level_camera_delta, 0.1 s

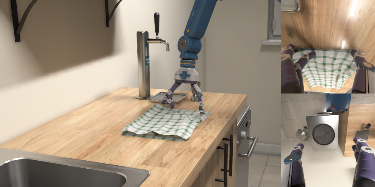R 375 6 1960, 0 100 0, -41 0 -91, 126, tips 0 -75 146, 12 74 147, -12 74 147. L 153 407 1470, -13 97 -19, 91 4 -41, 118, tips 0 70 146, 12 -89 139, -12 -41 147. Camera 1340, -1 23 97, 100 4 0

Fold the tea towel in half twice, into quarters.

R500500500 L499505499500500499501t500501500i500500500m500500499
